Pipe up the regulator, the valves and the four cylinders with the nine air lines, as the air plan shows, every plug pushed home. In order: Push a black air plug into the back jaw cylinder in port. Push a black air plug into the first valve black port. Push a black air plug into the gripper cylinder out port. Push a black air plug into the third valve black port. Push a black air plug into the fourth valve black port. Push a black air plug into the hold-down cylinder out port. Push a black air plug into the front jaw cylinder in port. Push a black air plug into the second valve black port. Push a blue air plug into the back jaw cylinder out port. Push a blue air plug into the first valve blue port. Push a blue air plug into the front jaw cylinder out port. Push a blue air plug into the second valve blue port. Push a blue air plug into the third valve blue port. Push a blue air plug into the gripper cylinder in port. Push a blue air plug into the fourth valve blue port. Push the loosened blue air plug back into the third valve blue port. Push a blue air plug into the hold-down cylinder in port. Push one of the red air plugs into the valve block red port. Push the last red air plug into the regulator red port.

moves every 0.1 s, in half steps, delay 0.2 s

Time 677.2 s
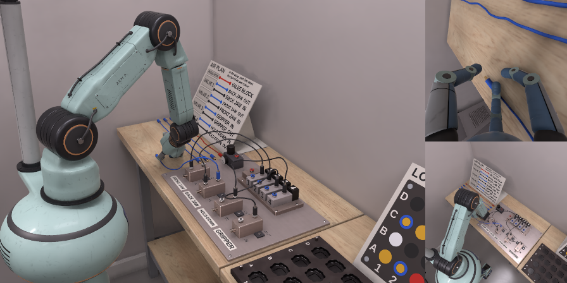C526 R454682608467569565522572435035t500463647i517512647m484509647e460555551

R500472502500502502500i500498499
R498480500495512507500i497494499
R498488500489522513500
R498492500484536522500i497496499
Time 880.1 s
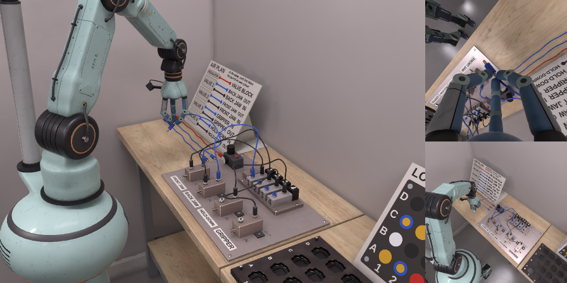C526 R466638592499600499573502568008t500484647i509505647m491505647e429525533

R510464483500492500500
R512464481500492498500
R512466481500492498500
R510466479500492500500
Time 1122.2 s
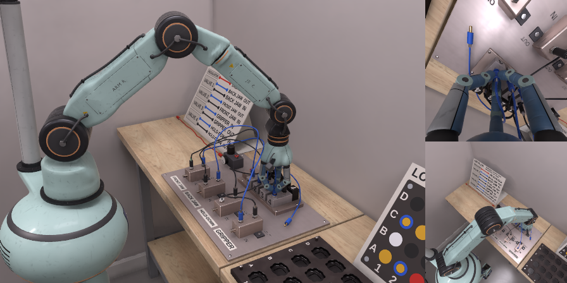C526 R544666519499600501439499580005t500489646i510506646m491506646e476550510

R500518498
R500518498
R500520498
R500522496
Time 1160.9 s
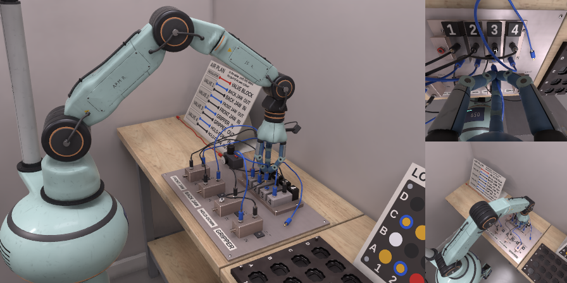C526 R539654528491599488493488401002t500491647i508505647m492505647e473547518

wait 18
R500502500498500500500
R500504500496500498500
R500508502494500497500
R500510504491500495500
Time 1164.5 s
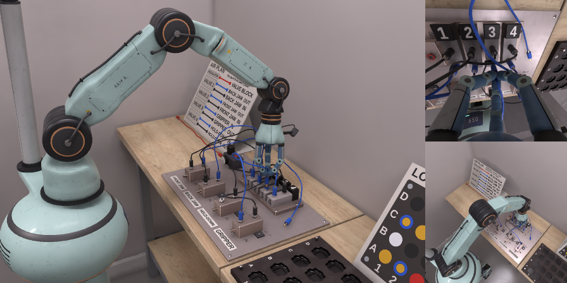C526 R539658529495597478492478403002t500491647i508505647m492505647e473549522

R500504500
R500506500
R500506500
R500506500
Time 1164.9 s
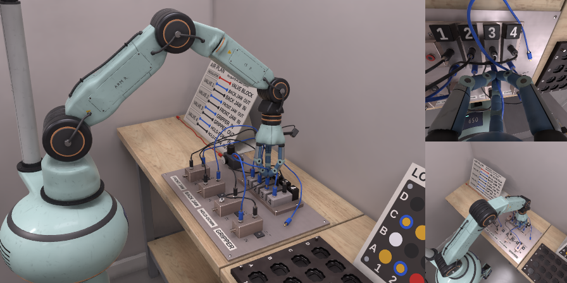C526 R539659529495597478492478403002t500491647i508505647m492505647e473550522

R500506500
R500506500
R500506500
hold
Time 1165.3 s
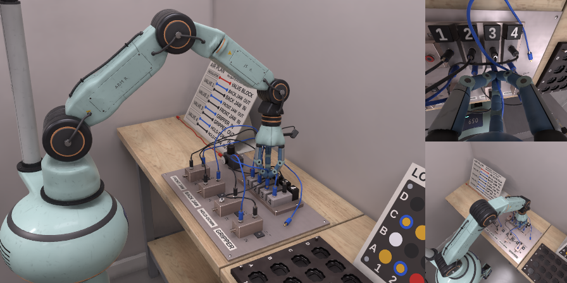C526 R539659529495597478492478403002t500491647i507505647m492505647e474550522

hold
hold
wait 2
R500506498
R500508498
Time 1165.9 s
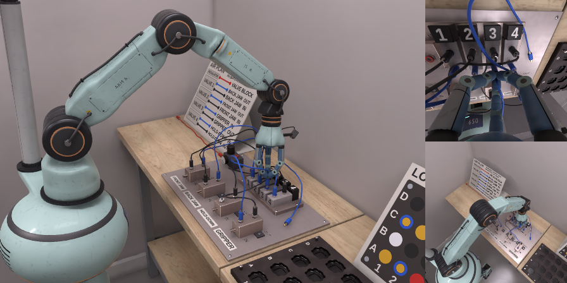C526 R539660529495597478492478403002t500491647i507505647m492505647e474550522

R500510498
R500510500
R500510500t500502499
R500510500t500503499
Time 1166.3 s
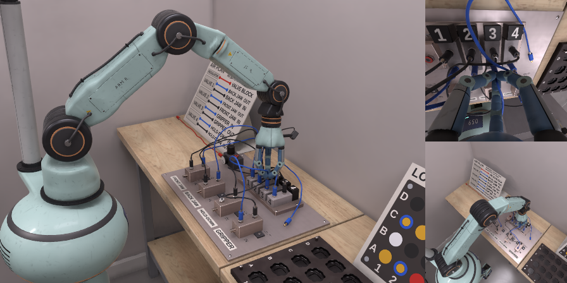C526 R539661529495597478492478403002t500491647i507505647m492505647e474550522

Rt500503498i499498500
Rt500504498i499497500m502498499
Ri499496500m502497498
Ri499495500m503496498
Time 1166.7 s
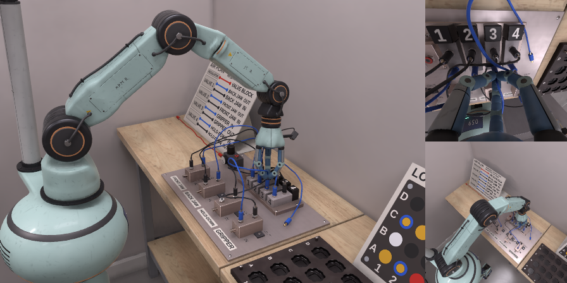C526 R539661529495597478492478403002t500492647i507505646m492505647e474551522

Rt500505498m504495497
Ri499494500m505495497
hold
hold
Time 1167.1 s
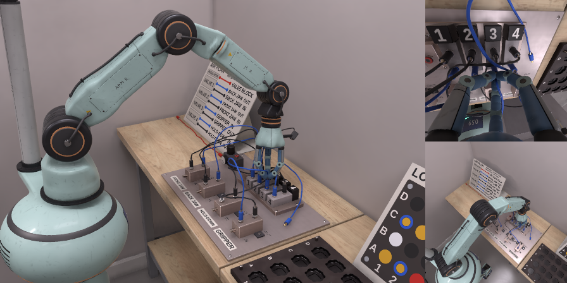C526 R539661529495597478492478403001t500491647i507504647m492504647e474551522

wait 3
Rt500489499i511507499m491507499
R500508498t500486499i514509499m488509499
Rt500484499i515510499m486510499
Rt500494500i512508499m493505500
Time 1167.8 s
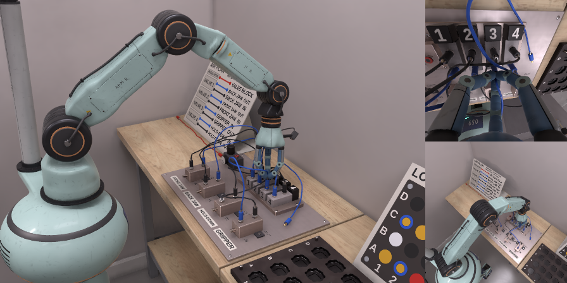C526 R539661529495597478492478403007t500487646i510505646m490505646e474551522

Rt500500501m499501501
R500500500502500500500t500503501i505503500m502499501
R500502500506500497500i502501501
R500506498508500497500i499500501
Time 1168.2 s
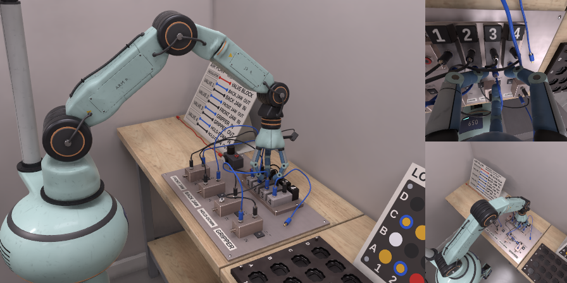C526 R539662529495598478492478403032t500478647i523513645m480511646e474551522

R500508496514500496500i498499502
R498510496518500496500i496499501
R497510494520500496500i496498501
R497512494520500496500i495498500
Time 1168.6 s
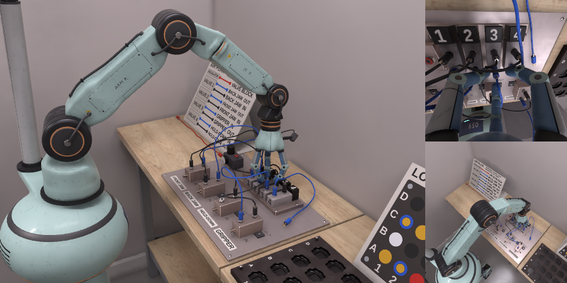C526 R539663529498599488492488401030t500479647i523513647m482511646e473549519

R498510496516500498500i495498500
R498506498510500499500i495498500
R498504500506500499500i495499500
hold
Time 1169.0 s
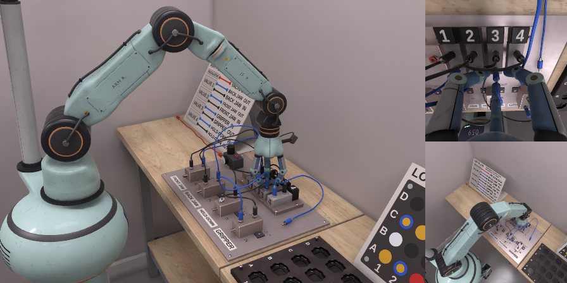C526 R539665528500600498492498400027t500479647i520511647m482510646e473547516

Ri497500499
hold
hold
hold
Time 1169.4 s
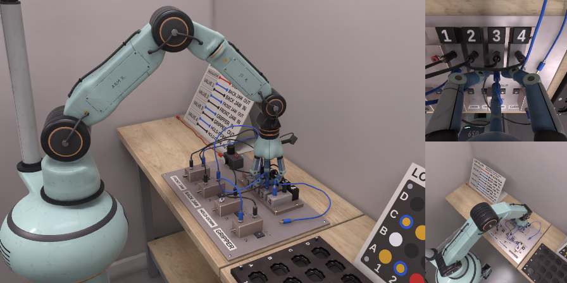C526 R539665528501600500492500400024t500479647i516509647m482510646e473547515

Ri500501500
hold
hold
Ri500501500
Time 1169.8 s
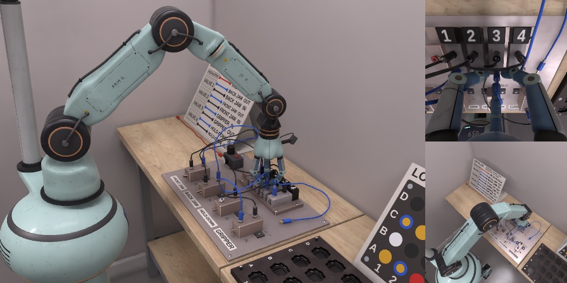C526 R539665528500600500492500400024t500479647i516510646m482510646e473547515

Ri501501500
hold
hold
hold
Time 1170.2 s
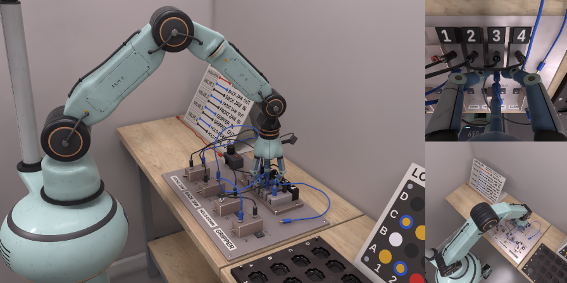C526 R539665528500600500492500400025t500479647i517510647m482510646e473547515

hold
hold
hold
hold
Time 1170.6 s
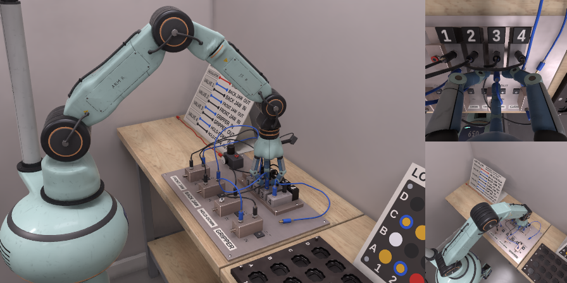C526 R539665528500600500492500400025t500479647i518510647m482510646e473547515

hold
hold
hold
hold
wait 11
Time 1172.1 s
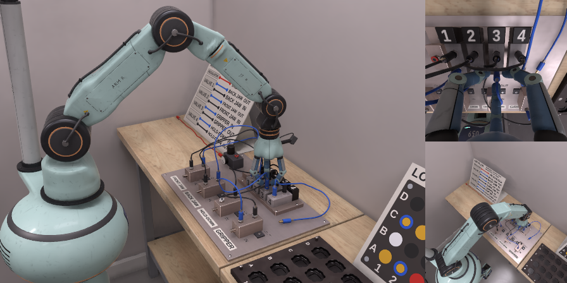C526 R539665528500600500492500400025t500479647i518511647m482510646e473547515

hold
hold
Ri501500500
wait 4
Ri499500500
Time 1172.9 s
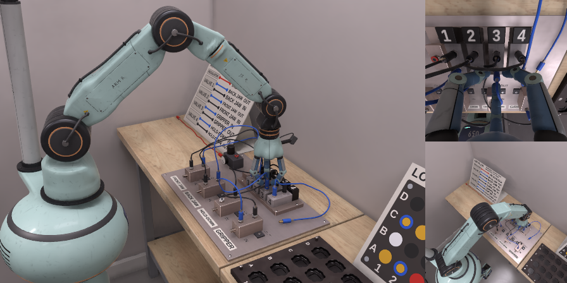C526 R539665528500600500492500400026t500479647i519510647m482510646e473547515

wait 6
Ri499500500
Rt500502500i498500500
Rt500506500i495498500m504498500
hold
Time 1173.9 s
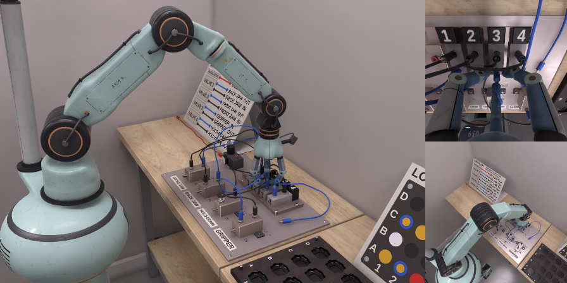C526 R539665528500600500492500400024t500480647i517510647m482510646e473547515

Rt500506500i495498500m504498500
Rt500506500i495497500m504497500
Rt500506500i496497500m504497500
Rt500506500i498498500m504497500
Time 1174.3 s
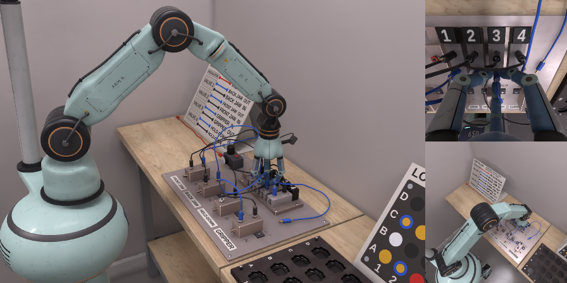C526 R539665528500600500492500400013t500487647i513508647m486508647e473547515

Rt500501499i500500499m505498500
Rt500503498i497498498m502499499
Rt500514493i484490491m514492491
Rt500521489i475485484m522487484
R502500500t500521488i475486483m523487484
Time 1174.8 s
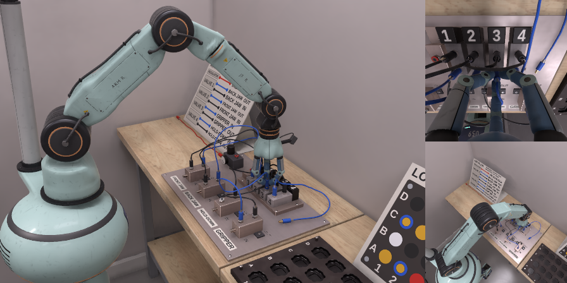C526 R539665528500600500492500400008t500489647i512507647m489506647e473547515

hold
R502500500
R502500502t500519489
hold
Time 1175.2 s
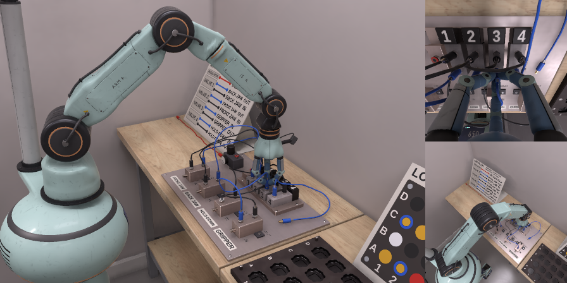C526 R539665529500600500492500400006t500491647i510507647m489506646e473547515

hold
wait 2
R502502500
R502504500
R500506500t500520488i475485482m524487483
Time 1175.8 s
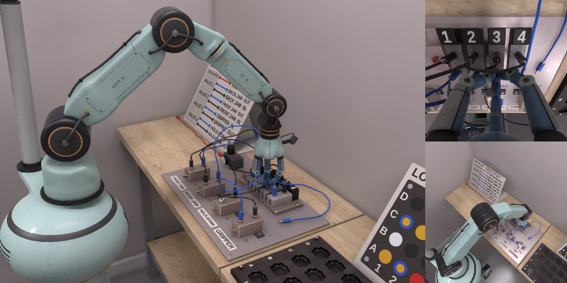C526 R539665529500600500492500400006t500491647i510507647m489506646e473548515

R500510500t500522486i473483479m526485480
R500512500t500525484i470482476m529484477
R500514500t500525483i469481475m530483476
R500516500
R500518500
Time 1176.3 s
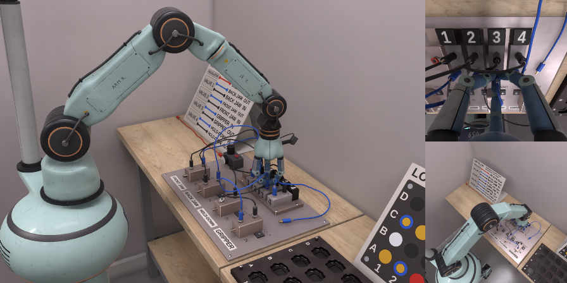C526 R539666529501600500492500400006t500491646i510507646m490506646e474548516

R500518500
R500518500
R500518500
R500520500
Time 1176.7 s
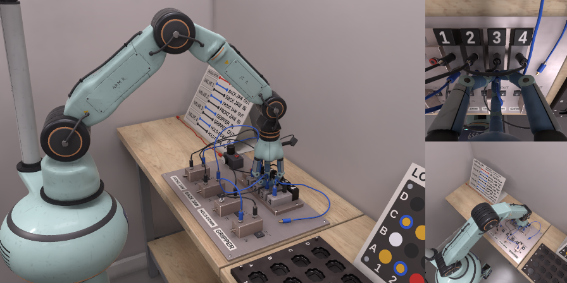C526 R539667529501600500492500400005t500492646i510506646m489506646e474548516

hold
R500520500
hold
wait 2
R500516498
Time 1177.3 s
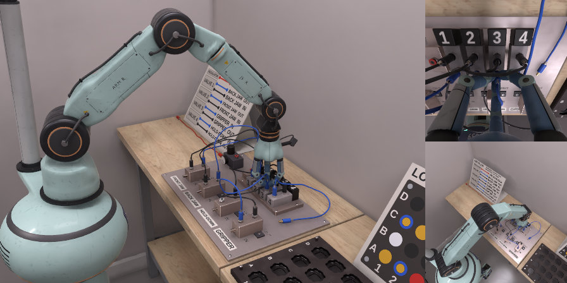C526 R539667529501600500492500400005t500492646i510506646m489506646e474549516

R502512498
R502510500
R502506500
R502502500
R502498500
R502496500
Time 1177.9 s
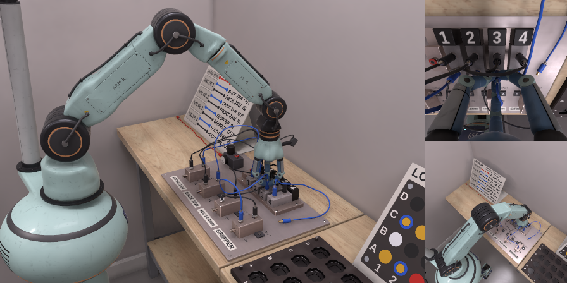C526 R539667529500600500492500400005t500492646i510506646m489506646e474548516

R502494500
R502492500
hold
hold
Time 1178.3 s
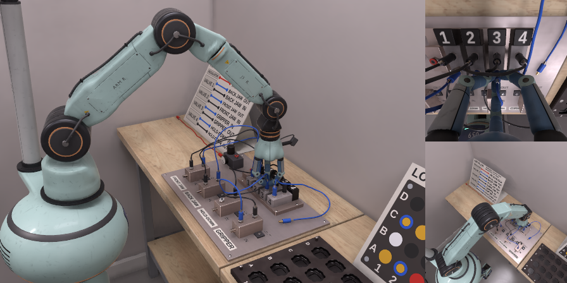C526 R539667529500600500492500400006t500491646i510506647m489506646e474548516

R500494500
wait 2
R500496500t500522486i472483478m527485479
R500498500t500509493i485491489m515492490
Rt500494499i501500498m499501498
Rt500488500i508504500m493504500
Rt500488501i509505500m493505501
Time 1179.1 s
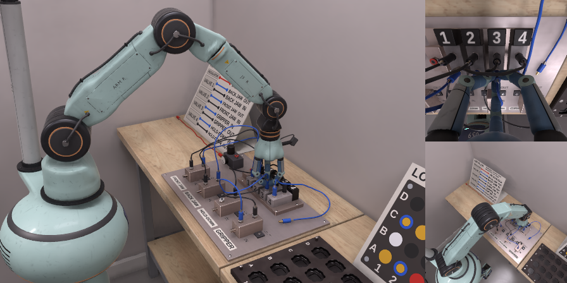C526 R539666529500600500492500400007t500490646i510506647m489506646e474548516

Rm494505501
R498496500500502500500t500498501i503502501m497503501
R498490500500506500500m499501500
R500482498500512500500t500501500m501500500
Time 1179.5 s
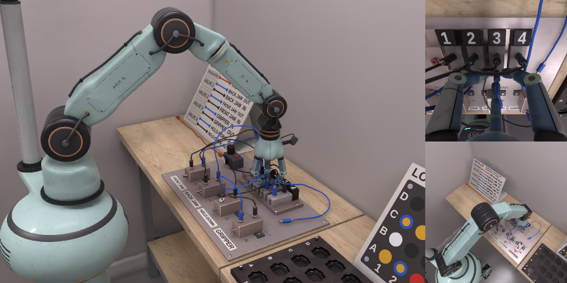C526 R539666529501600500492500400026t500478647i518511646m482510647e474548516

R500476498500516500500
R500472500500520500500i499500500
R500472500500524502500
R500472500500524500500
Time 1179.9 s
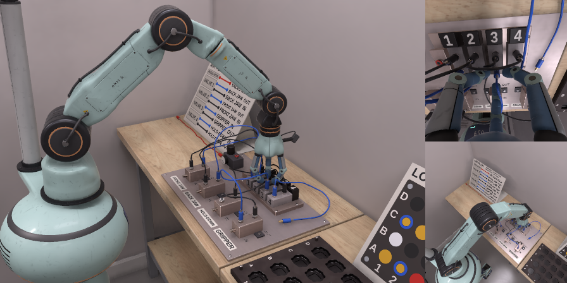C526 R539662529501600500482500402026t500479647i518511647m482511647e471545515

R500474500500522500500
R500476500500514500500
R500476500
R500472500
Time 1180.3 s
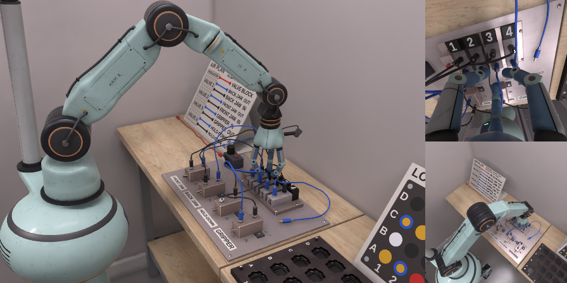C526 R539656529501600500466500406025t500479647i518511647m482511647e469543515

R502472500
R502472500
R500476500
R500480500
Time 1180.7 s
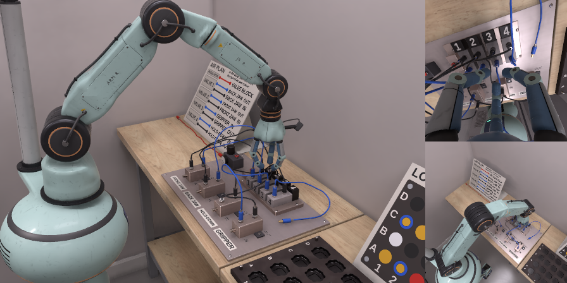C526 R540649529501600500465500406025t500479647i518511647m482511647e467541514

R500486500
R500492500
hold
hold
